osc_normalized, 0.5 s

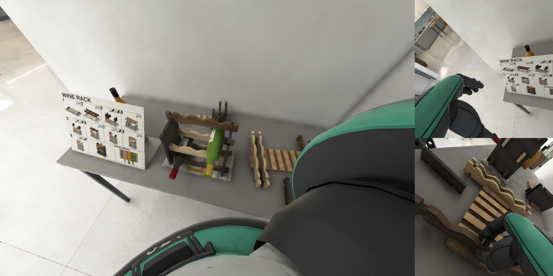R 181 -642 38, 0 0 -100, 53 85 0, 8, tips 15 36 124, 24 59 125, 6 59 125, -10 40 62, -21 39 56. L 484 355 567, 0 0 -100, -100 0 0, 96, tips 15 12 123, 21 -106 124, 4 -106 125, -13 -107 122, -28 -104 102. Base. Head -27 50. Camera 80 -35 656, 55 -29 -78, -45 -89 1

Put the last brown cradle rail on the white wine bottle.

[0.000, 0.000, 0.307, 0.000, 0.000, 0.000, 1.00, 0.000, 0.000, 0.000, 0.000, 0.000, 0.000, 0.000, 0.000, 0.000, 0.001, 0.002, -0.019, -0.004, 0.002, -0.014, 0.000, 0.000, 0.000, 0.000, 0.000, 0.000, -1.00, 0.000, 0.000, 0.000, 0.000, 0.000, 0.000, 0.000, 0.000, 0.000, 0.000, 0.000, 0.000, 0.000, 0.000, 0.000, 0.000, 0.000, 0.000, 0.000, 0.000]
